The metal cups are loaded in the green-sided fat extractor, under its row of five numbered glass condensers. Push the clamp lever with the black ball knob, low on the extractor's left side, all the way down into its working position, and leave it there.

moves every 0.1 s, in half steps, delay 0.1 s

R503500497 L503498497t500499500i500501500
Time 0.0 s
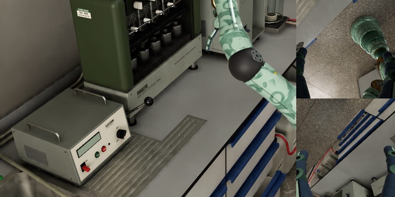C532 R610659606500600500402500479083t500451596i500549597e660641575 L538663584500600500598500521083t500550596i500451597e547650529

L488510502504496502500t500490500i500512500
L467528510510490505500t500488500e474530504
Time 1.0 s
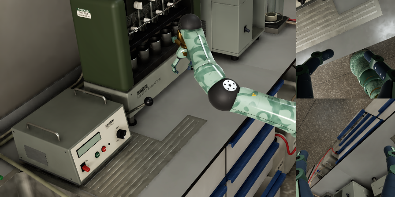C532 R610659606501600500402501479083t500450596i500549597e660641575 L502690594480595524584504554043t500530596i500476597e533674530

L424568525520474512500
L431574527520476512500
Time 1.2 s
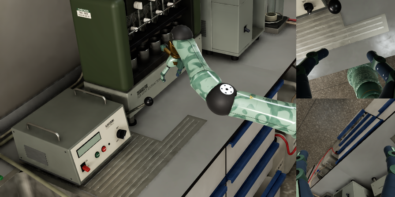C532 R610659606501600500402501479083t500450596i500549597e660641575 L493697597474592529578503563051t500532596i500471597e532677531

L444570527518478511500
L460560521513482510500
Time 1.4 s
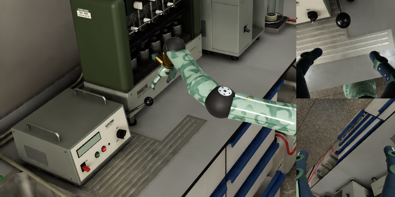C532 R610659606501600500402501479083t500450596i500549597e660641575 L486706600467589532572501569055t500534596i500467597e531680532

L479538512511488507500
L495514504
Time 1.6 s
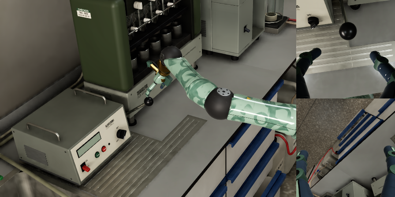C532 R610659606501600500402501479083t500450596i500549597e660641575 L483710602463587534568500573056t500534596i500467597e531681533

hold
hold
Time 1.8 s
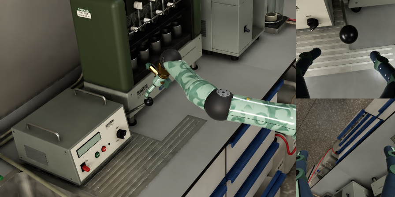C532 R610659606501600500402501479083t500450596i500549597e660641575 L483711602463586534568500573056t500534596i500467597e531682533

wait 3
L506496495
L507494496
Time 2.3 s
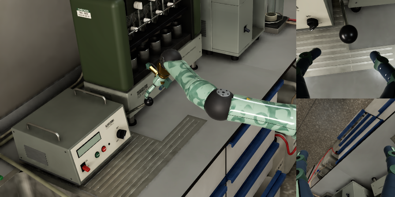C532 R610659606501600500402501479083t500450596i500549597e660641575 L483711602463586534568500573056t500534596i500467597e531682533

hold
hold
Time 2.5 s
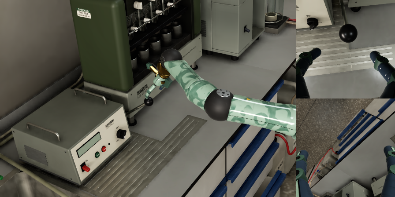C532 R610659606501600500402501479083t500450596i500549597e660641575 L483710602463586534568500573056t500534596i500467597e531682533

L503498497
L503500497t500495500i500503500
L497516505t500486500i500512500
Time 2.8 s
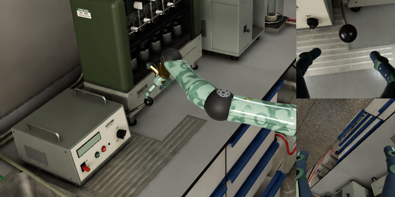C532 R610659606501600500402501479083t500450596i500549597e660641575 L483711602463586534568500573055t500533596i500467597e531682533

L487534516t500487500
L483542523t500492500i500512500
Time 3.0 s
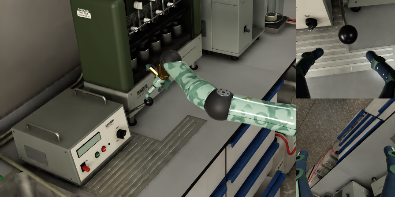C532 R610659606501600500402501479083t500450596i500549597e660641575 L482714604463586534568500573038t500523596i500475597e532682536

L484540521t500496500i500505500
L489530515t500496500i500505500
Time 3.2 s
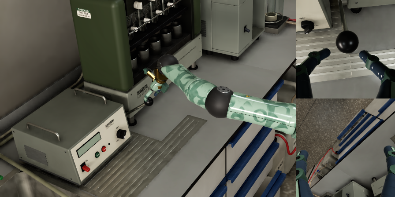C532 R610659606501600500402501479083t500450596i500549597e660641575 L479719607463587534568500573031t500521596i500479597e532684540

L494520508t500493498i500510497
L500510503t500484495i500522491
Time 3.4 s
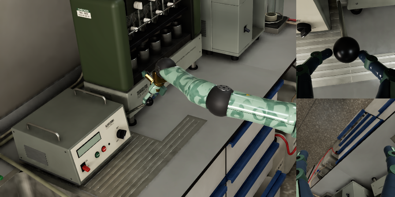C532 R610659606501600500402501479083t500450596i500549597e660641575 L478721608463586534568500573029t500520596i500481597e533684542

L502504499t500484494i500523491
L505508496498500501500t500483494i500523491
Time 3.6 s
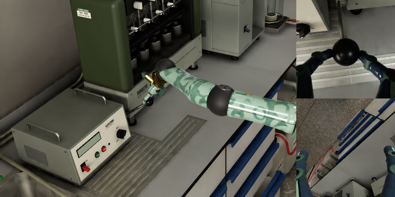C532 R610659606500600500402500479083t500450596i500549597e660640575 L478722608463586535568500573026t500519596i500482596e533685543

L510516494t500482493i500524490
L517532489496500501500t500481493i500526489
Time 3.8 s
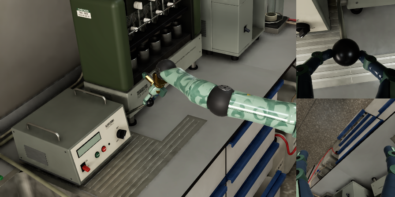C532 R610659606501600500402501479083t500450596i500549597e660641575 L479723608463586534568501573026t500518596i500482596e533685543

L524546485494498502500t500480492i500527488
L524558485494498505500t500479492i500528487
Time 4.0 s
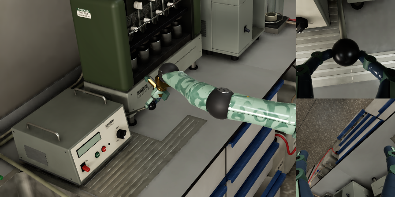C532 R610659606501600500402501479083t500450596i500549597e660641575 L481727607462587532568502573025t500518596i500482596e532686541

L522566486494498505500t500478491i500530486
L517568489494496505500t500478490i500531484e495526494
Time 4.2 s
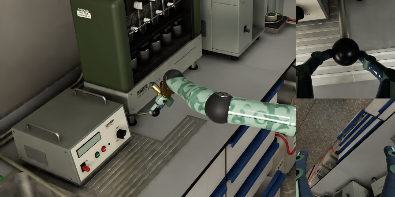C532 R610659606500600500402500479083t500450596i500549597e660641575 L484733605460587530568506573025t500518596i500482596e531687538

L512568492494496505500t500477489i500532483e495528504
L506560498495496504500t500476489i500533482
